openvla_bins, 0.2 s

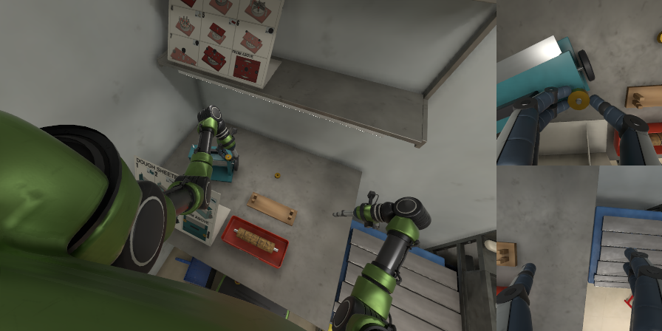R 427 214 818, 8 40 91, 96 21 -17, 126, tips 0 -75 146, 12 74 147, -12 74 147. L -96 -43 994, 1 54 84, 82 48 -31, 26, tips 0 23 146, 12 -20 146, -12 -21 147. Base. Head 26 57. Camera 1834, 0 -54 -84

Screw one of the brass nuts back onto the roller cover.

128 128 128 128 128 128 255 128 128 128 128 128 128 128 128 128 128 128 128 128 128 128 71 128 132 128 128 124 128 128 124 128 128 128 128 128 128
